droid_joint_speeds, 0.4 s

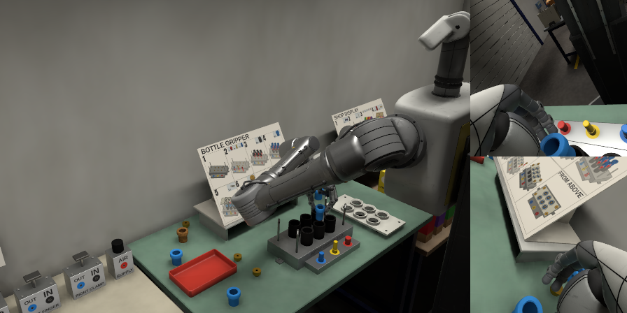R joints 34 53 -55 93 63 -38 -5, 645 -286 90, 0 0 -100, 72 70 0, 54, tips 13 16 134, 26 86 136, 7 86 136, -11 44 71. L joints 45 30 -59 114 87 -84 -59, 415 -3 175, 0 0 -100, 77 63 0, 29, tips 15 -27 134, 25 -72 135, 7 -72 135, -11 -45 64. Torso joints 915. Base. Camera -431 1126 1016, 69 -59 -42, -66 -75 -1

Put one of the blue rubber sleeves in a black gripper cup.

[-0.01, -0.01, -0.01, -0.02, 0.00, 0.02, -0.02, 0.48, 0.000, 0.000, 0.000, 0.000, 0.000, 0.000, 0.000, 0.000, 0.000, 0.000, 0.000, 0.000, 0.00, 0.00, -0.01, -0.01, -0.01, 0.00, -0.01, 0.86, -0.002, -0.001, 0.000, 0.000, 0.000, 0.000, 0.000, 0.000, 0.000, 0.000, 0.000, 0.000, 0.000, 0.000, 0.000, 0.000]
